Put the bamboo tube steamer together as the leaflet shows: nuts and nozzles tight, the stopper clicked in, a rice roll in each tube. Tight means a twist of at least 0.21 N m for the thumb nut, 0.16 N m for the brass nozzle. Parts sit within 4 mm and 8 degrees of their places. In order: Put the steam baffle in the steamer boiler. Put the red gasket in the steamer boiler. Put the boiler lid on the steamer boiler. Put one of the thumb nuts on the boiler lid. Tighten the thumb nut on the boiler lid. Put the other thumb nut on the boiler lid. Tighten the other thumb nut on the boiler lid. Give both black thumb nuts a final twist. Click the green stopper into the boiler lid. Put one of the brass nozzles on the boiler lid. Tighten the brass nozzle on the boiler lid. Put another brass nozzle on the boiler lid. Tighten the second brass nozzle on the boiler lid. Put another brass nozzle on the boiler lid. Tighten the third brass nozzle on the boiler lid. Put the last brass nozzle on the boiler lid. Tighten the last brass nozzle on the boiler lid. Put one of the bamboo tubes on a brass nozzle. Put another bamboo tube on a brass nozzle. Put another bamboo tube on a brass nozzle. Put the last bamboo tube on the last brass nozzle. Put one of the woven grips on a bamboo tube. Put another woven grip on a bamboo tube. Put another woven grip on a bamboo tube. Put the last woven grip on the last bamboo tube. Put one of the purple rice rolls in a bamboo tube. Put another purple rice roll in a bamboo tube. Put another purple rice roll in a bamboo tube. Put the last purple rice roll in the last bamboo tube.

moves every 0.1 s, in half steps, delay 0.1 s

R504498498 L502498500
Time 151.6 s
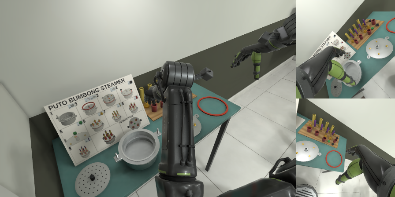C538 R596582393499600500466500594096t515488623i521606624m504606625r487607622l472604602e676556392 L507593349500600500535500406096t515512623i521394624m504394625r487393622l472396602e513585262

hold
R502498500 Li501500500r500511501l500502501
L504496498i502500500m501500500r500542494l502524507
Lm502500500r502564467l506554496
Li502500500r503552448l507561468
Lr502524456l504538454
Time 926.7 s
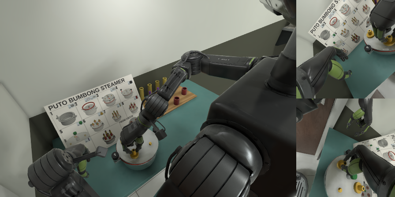C538 R478633334500600499404499473006t516533624i515562625m507545570r491540563l479540556e545575405 L438626315500600500536500407041t515481624i523425625m506425625r490460566l478461560e484634266

Rt490501500i509500500
Rt487505500i512496500
Rt489507500i509494500
Rt497508500i503492500
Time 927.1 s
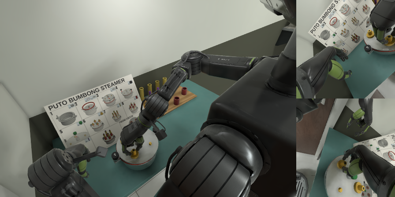C538 R478633334500600499404499473008t508531624i524564625m506545570r491540563l479540556e545575405 L438626315500600500536500407041t515481624i523425625m506425625r490460566l478461560e484634266

Rt505511499i497490498
Rt510512498i494488496
Rt510508499i495492497
Rt510505499
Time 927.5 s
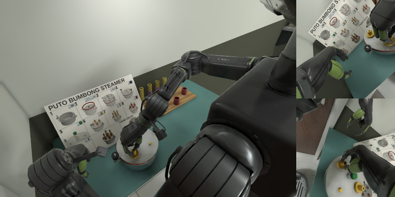C538 R478633334500600499404499473000t505540624i526555624m506545570r491540563l479540556e545575405 L438626315500600500536500407041t515481624i523425625m506425625r490460566l478461560e484634266

Rt510505499
Rt510506498i496493497
Rt511507497
Rt511508497i495492497
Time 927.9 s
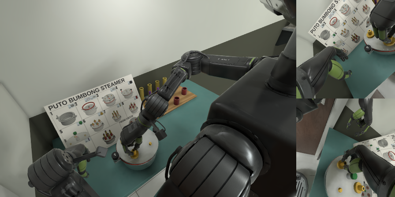C538 R478633334500600499404499473000t507539624i524556625m506545570r491540563l479540556e545575405 L438626315500600500536500407041t515481624i523425625m506425625r490460566l478461560e484634266

Rt511509496i496491496
Rt510510496
Rt509511496
Rt505498500i498502500
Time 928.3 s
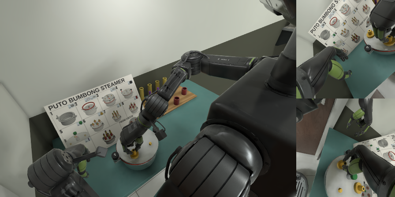C538 R478633334500600499404499473001t512536624i518559625m506545570r491540563l479540556e545575405 L438626315500600500536500407041t515481624i523425625m506425625r490460566l478461560e484634266

R504498500t504495500i498505500
Rt503494500i498506500
Rt498496500i501504500
Rt492499500i507501500
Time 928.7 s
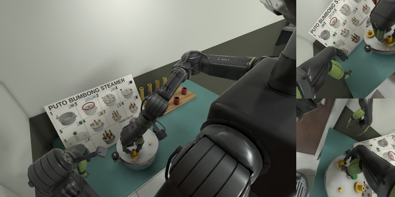C538 R478633334500600499404499473007t517532624i516564625m507545570r491540563l479540556e545575405 L438625315500600500536500407041t515481624i523425625m506425625r490460566l478461560e484634266

Rt487503500i511497500
Rt487506500i511494500
Rt494507500i506493499
Rt502510500i499491499
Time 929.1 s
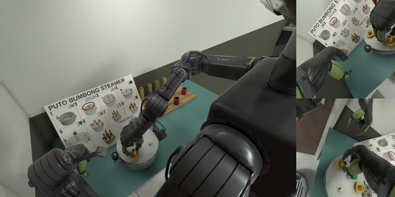C538 R478633334500600499404499473006t505533624i526563625m506545570r491540563l479540556e545575405 L438626315500600500536500407041t515481624i523425625m506425625r490460566l478461560e484634266

Rt509512499i495488497
Rt509512498i494488497
Rt511508499i496493498
Rt511508498i496493497
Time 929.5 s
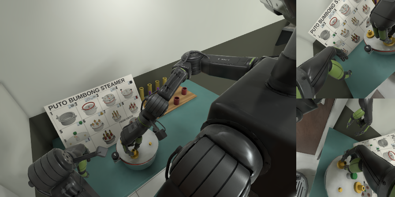C538 R478633334500600499404499473000t505538624i525556625m506545570r491540563l479540556e545575405 L438625315500600500536500407041t515481624i523425625m506425625r490460566l478461560e484634266

Ri496493496
Rt512509497i496492496
Rt512510496i496492496
Rt512511496i496491496
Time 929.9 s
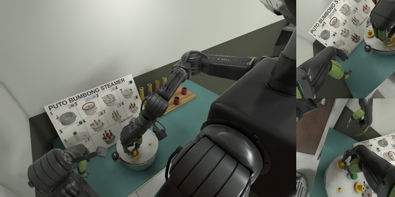C538 R478633334500600499404499473000t506537624i522558625m506545570r491540563l479540556e545575405 L438626315500600500536500407041t515481624i523425625m506425625r490460566l478461560e484634266

Rt512512496i496490496
Rt511513496
hold
Rt505498499i499503500
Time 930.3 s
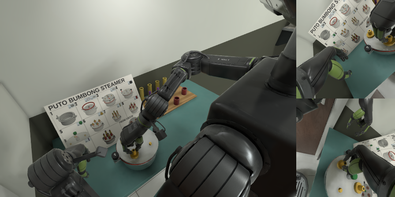C538 R478633334500600499404499473004t511534624i516560625m506545570r491540563l479540556e545575405 L438626315500600500536500407041t515481624i523425625m506425625r490460566l478461560e484634266

Rt504496499i499506500
Rt502496500i500505500
Rt495498500i505503500
Rt489502500i510498500
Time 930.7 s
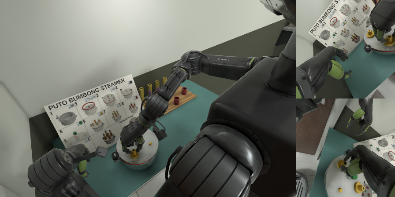C538 R478633334500600499404499473009t516531624i515565625m507545570r491540563l479540556e545575405 L438625315500600500536500407041t515481624i523425625m506425625r490460566l478461560e484634266

Rt487505500i512495500
Rt491507500i508493500
Rt499509500i502492499
Rt506511499i496489498
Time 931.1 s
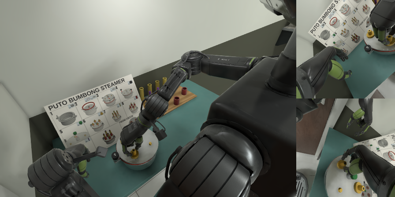C538 R478633334500600499404499473004t503534624i528561625m506545570r491540563l479540556e545575405 L438626315500600500536500407041t515481624i523425625m506425625r490460566l478461560e484634266

Rt510512498i494488496
Rt511507499i496493498
hold
Rt510506498i497494497
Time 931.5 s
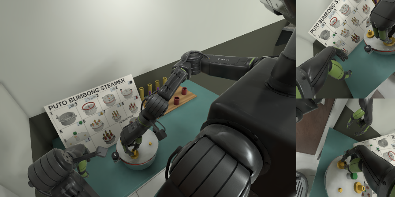C538 R478633334500600499404499473000t506540624i525555625m506545570r491540563l479540556e545575405 L438626315500600500536500407041t515481624i523425625m506425625r490460566l478461560e484634266

Rt510507497i496493496
Rt510508497i495493496
Rt510509496i495492496
Rt511509496i496491496
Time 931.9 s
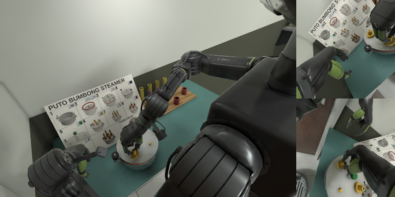C538 R478633334500600499404499473000t508538624i522557624m506545570r491540563l479540556e545575405 L438626315500600500536500407041t515481624i523425625m506425625r490460566l478461560e484634266

Rt510511496
hold
Rt504497500i498502500
Rt503494500i498505500
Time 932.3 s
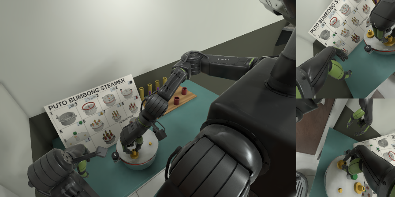C538 R478633334500600499404499473001t514536624i517560624m506545570r491540563l479540556e545575405 L438626315500600500536500407041t515481624i523425625m506425625r490460566l478461560e484634266

R504498500t502494500i498506500
Rt496496500i502504500
Rt491500500i508500500
Rt487504500i512496500
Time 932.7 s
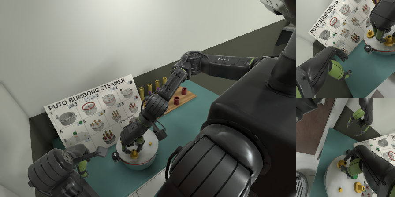C538 R478633334500600499404499473010t516530624i516565625m507545570r491540563l479540556e545575405 L438625315500600500536500407041t515481624i523425625m506425625r490460566l478461560e484634266

Rt488506500i511494500
Rt495508500i504493500
Rt504510499i498490498
Rt509512499i494488497
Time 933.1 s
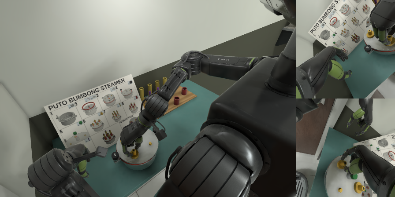C538 R478633334500600499404499473002t502535624i528560625m506545570r491540563l479540556e545575405 L438626315500600500536500407041t515481624i523425625m506425625r490460566l478461560e484634266

Rt511508499
Rt510506499i496493498
hold
Rt510507498i496493497
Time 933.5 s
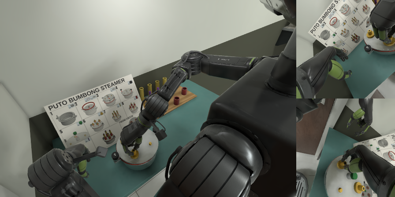C538 R478633334500600499404499473000t506540624i524556625m506545570r491540563l479540556e545575405 L438626315500600500536500407041t515481624i523425625m506425625r490460566l478461560e484634266

Rt510508497i496492496
Rt511509497i496492496
Rt510510496i496491496
Rt510510496
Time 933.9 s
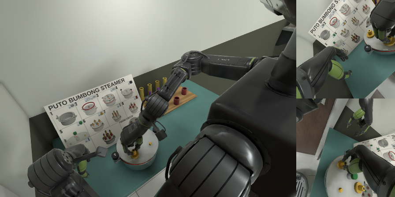C538 R478633334500600499404499473000t510537624i521558625m506545570r491540563l479540556e545575405 L438625315500600500536500407041t515481624i523425625m506425625r490460566l478461560e484634266

hold
Rt503498500i498502500
Rt501496500i498504500
Rt501494500i498506500
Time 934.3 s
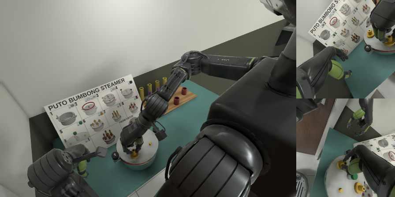C538 R478633334500600499404499473002t516535624i517560625m506545570r491540563l479540556e545575405 L438626315500600500536500407041t515481624i523425625m506425625r490460566l478461560e484634266

Rt498495500i500504500
Rt493498500i506502500
Rt488502500i511498500
Rt487506500i512494500
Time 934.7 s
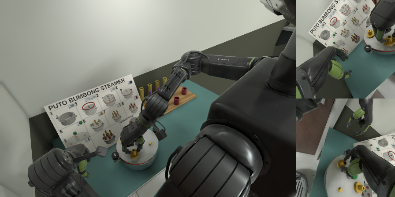C538 R478633335500600499404499473011t514530624i517565625m507545570r491540563l479540556e545575405 L438625315500600500536500407041t515481624i523425625m506425625r490460566l478461560e484634266

Rt492507500i507493500
Rt501509500i500491499
Rt508512498i495489497
Rt510512498i494488496
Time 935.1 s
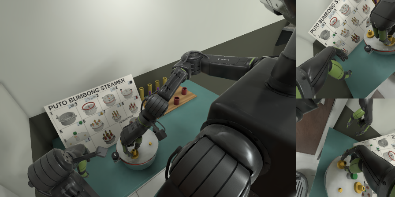C538 R478633334500600499404499473000t503537624i528558625m506545570r491540563l479540556e545575405 L438626315500600500536500407041t515481624i523425625m506425625r490460566l478461560e484634266

Rt511508499i496493498
Ri496493497
Rt511508498i496493497
Rt511509497i496492496
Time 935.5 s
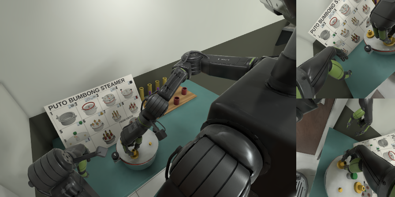C538 R478633334500600499404499473000t505538625i524556625m506545570r491540563l479540556e545575405 L438626315500600500536500407041t515481624i523425625m506425625r490460566l478461560e484634266

Rt512509496i496492496
Rt512510496i496491496
Rt512511496i496490496
Rt511513496
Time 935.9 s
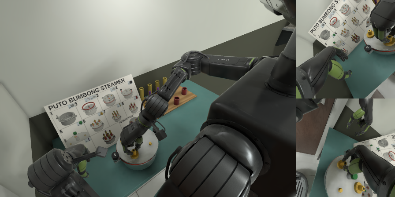C538 R478633334500600499404499473002t508535624i520559625m506545570r491540563l479540556e545575405 L438626315500600500536500407041t515481624i523425625m506425625r490460566l478461560e484634266

hold
Rt505499500i499503500
Rt504496499i499506500
Rt502496500
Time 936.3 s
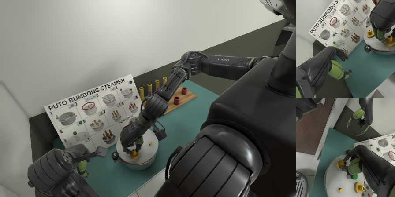C538 R478633334500600499404499473004t514533625i516561625m506545570r491540563l479540556e545575405 L438626315500600500536500407041t515481624i523425625m506425625r490460566l478461560e484634266

Rt496497500i503503500
Rt490501500i509499500
Rt487505500i512495500
Rt490507500i510493500
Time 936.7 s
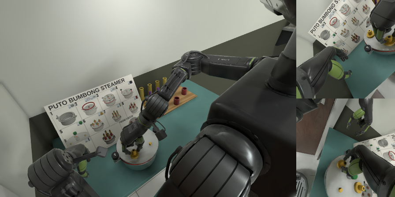C538 R478633334500600499404499473011t512530624i519565625m506545570r491540563l479540556e545575405 L438626315500600500536500407041t515481624i523425625m506425625r490460566l478461560e484634266

Rt497508499i503492499
Rt505511499i497490498
Rt510512498i494488496
Rt511508499i495492498
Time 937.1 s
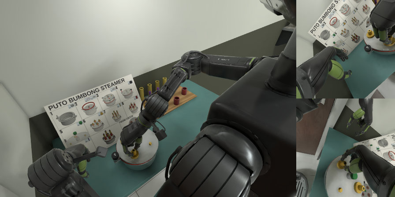C538 R478633334500600499404499473000t504538624i527556624m506545570r491540563l479540556e545575405 L438626315500600500536500407041t515481624i523425625m506425625r490460566l478461560e484634266

hold
Rt510506498i496494497
hold
Rt511507497i496493496
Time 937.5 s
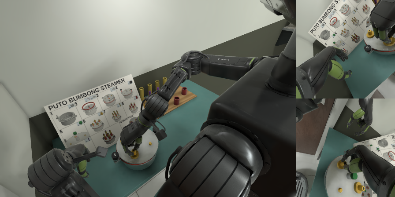C538 R478633334500600499404499473000t507539624i524556625m506545570r491540563l479540556e545575405 L438626315500600500536500407041t515481624i523425625m506425625r490460566l478461560e484634266

Rt511508497i496492497
Ri496491496
Rt510510496i497490496
hold
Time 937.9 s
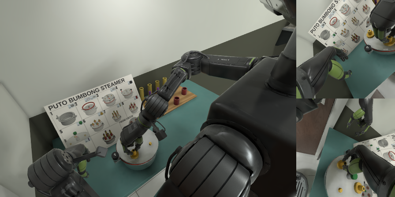C538 R478633334500600499404499473000t511537624i519559625m506545570r491540563l479540556e545575405 L438626315500600500536500407041t515481624i523425625m506425625r490460566l478461560e484634266

Rt504498500i497502500
R504498500t504495500i498505500
Rt502494500i498506500
Rt498495500i501504500
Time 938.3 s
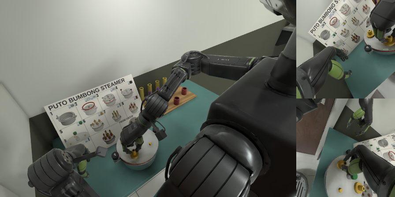C538 R478633334500600499404499473005t515534624i516562625m507545570r491540563l479540556e545575405 L438626315500600500536500407041t515481624i523425625m506425625r490460566l478461560e484634266

Rt492499500i507501500
Rt488503500i512497500
Rt488506500i512494500
Rt494507500i506493500
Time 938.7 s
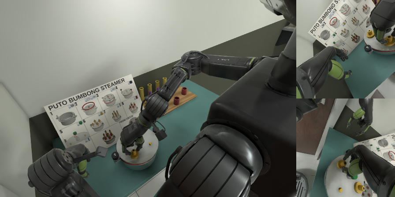C538 R478633334500600499404499473009t509531624i522565625m506545570r491540563l479540556e545575405 L438626315500600500536500407041t515481624i523425625m506425625r490460566l478461560e484634266

Rt502510499i499491498
Rt508512499i494488497
Rt510512498i494488496
Rt511508499i496493498
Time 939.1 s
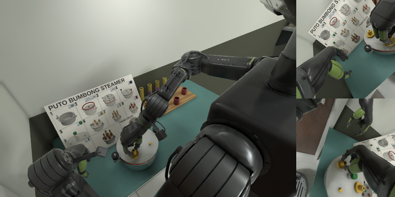C538 R478633334500600499404500473000t504538624i526556624m506545570r491540563l479540556e545575405 L438626315500600500536500407041t515481624i523425625m506425625r490460566l478461560e484634266

hold
Rt511508498i496493497
Rt512509497i496493496
Rt512510496i495492496
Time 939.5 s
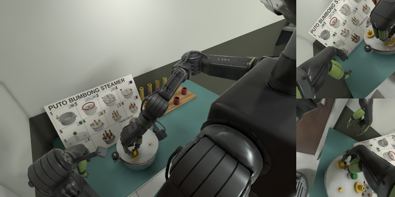C538 R478633334500600499404499473000t506537624i524556625m506545570r491540563l479540556e545575405 L438626315500600500536500407041t515481624i523425625m506425625r490460566l478461560e484634266

Rt512511496i496491496
Ri496490496
Rt509513495
Rt508514495
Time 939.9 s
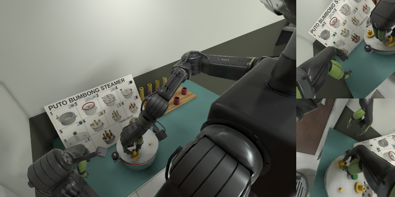C538 R478633334500600499404499473003t512534624i518559625m506545570r491540563l479540556e545575405 L438626315500600500536500407041t515481624i523425625m506425625r490460566l478461560e484634266

Rt503498499i499504500
Rt502496500i499506501
Rt499496500
Rt494498500i505503500
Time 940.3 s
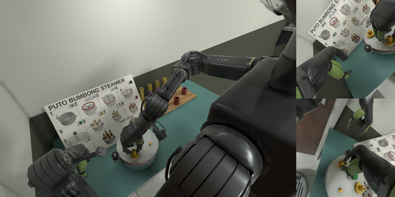C538 R478633334500600499404499473007t517532624i516563625m507545570r491540563l479540556e545575405 L438626315500600500536500407041t515481624i523425625m506425625r490460566l478461560e484634266

Rt489502500i510499500
Rt487505500i512495500
Rt491507500i508493500
Rt499508500i502492499
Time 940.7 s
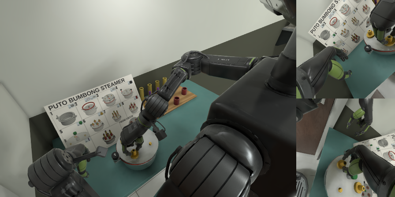C538 R478633334500600499404499473007t507532624i525564625m506545570r491540563l479540556e545575405 L438625315500600500536500407041t515481624i523425625m506425625r490460566l478461560e484634266

Rt506511499i496489497
Rt510512498i494488496
Rt511508499i496492498
Ri496493497
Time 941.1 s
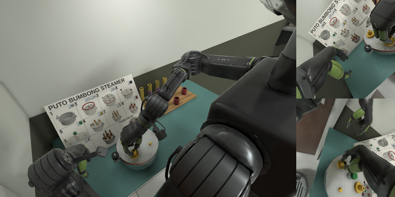C538 R478633334500600499404499473000t505538624i525556625m506545570r491540563l479540556e545575405 L438625315500600500536500407041t515481624i523425625m506425625r490460566l478461560e484634266

Rt511508498
Rt511508497i495493496
Rt512509496
Rt513510496i495492496
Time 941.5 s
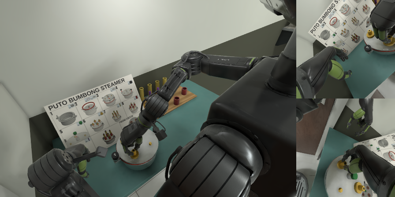C538 R478633334500600499404499473000t505537624i522557625m506545570r491540563l479540556e545575405 L438626315500600500536500407041t515481624i523425625m506425625r490460566l478461560e484634266

R502498502t514511497
Ri497491497
Rt515512497
Rt512498501i497504501
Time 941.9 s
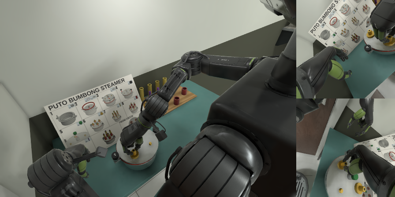C538 R478633334500600498404499472001t505535623i518558624m506545570r491540563l479540556e545575405 L438626315500600500536500407041t515481624i523425625m506425625r490460566l478461560e484634266

Rt512495501i498507501
Rt509495500i499506500
Rt499497500i502504500
Rt491500500i507500500
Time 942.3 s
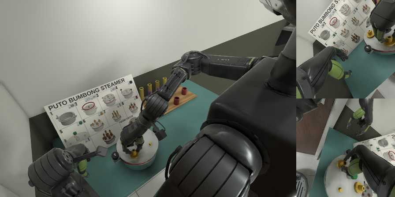C538 R478633335500600499404499473009t516531624i516565625m507545570r491540563l479540556e545575405 L438625315500600500536500407041t515481624i523425625m506425625r490460566l478461560e484634266

Rt487504500i512496500
Rt488506500i511494500
Rt496508500i505493499
Rt504510499i498490498
